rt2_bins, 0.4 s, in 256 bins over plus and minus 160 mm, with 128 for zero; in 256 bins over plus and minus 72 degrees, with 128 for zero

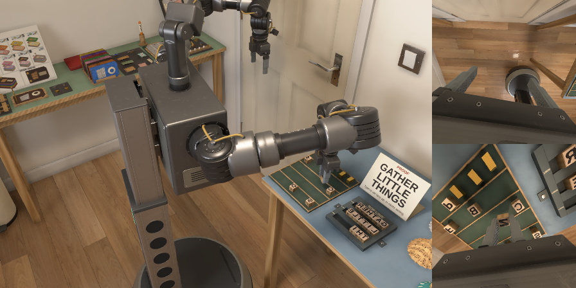R 512 -154 52, 0 0 -100, -20 -98 0, 23. L 524 427 225, 0 0 -100, 0 -100 0, 110. Base. Camera -189 -1001 1070, 25 73 -63, 93 -36 -4

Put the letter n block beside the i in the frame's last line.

0 119 60 135 128 128 77 255 128 128 128 128 128 128 0 128 128 128
